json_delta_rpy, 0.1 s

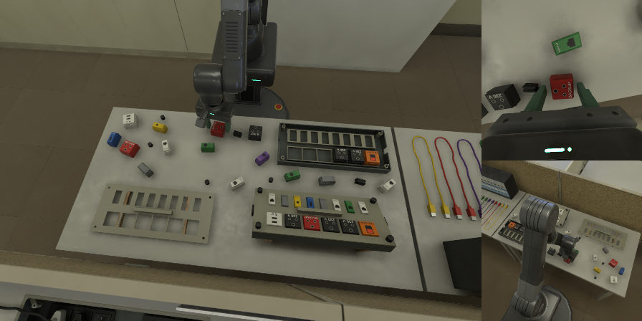R 413 -58 754, 0 0 -100, -15 -99 0, 61. Base. Camera 843 76 1430, -41 -6 -91, -10 99 -2

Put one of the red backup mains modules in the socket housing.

{"arm": {"position": {"x": 0.2, "y": -0.6, "z": -1.2}}}
